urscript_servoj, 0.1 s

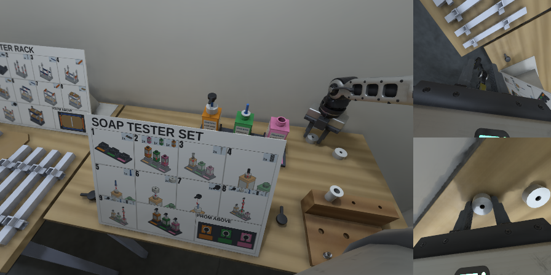R joints 78 63 -115 59 -75 57 -129, 435 -532 19, 0 0 -100, -86 -51 0, 38. L joints 103 69 -99 96 -85 93 -133, 438 381 253, 0 0 -100, 35 -94 0, 32. Torso joints 486. Base. Head -17 49. Camera 115 -23 536, 63 -20 -75, -30 -96 0
servoj([1.3587, 1.1020, -1.9996, 1.0228, -1.3083, 1.0009, -2.2456]) # right
rq_move(168) # right
servoj([1.8054, 1.1996, -1.7301, 1.6708, -1.4781, 1.6254, -2.3196]) # left
rq_move(182) # left
set_torso([0.486])
set_base([0.000, 0.000, 0.0000])
set_head([-0.3008, 0.8501])

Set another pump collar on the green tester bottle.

servoj([1.3917, 1.1229, -1.9995, 1.0614, -1.3321, 1.0241, -2.2393]) # right
rq_move(192) # right
servoj([1.8055, 1.2010, -1.7301, 1.6719, -1.4782, 1.6252, -2.3199]) # left
set_base([0.000, 0.000, 0.0001])
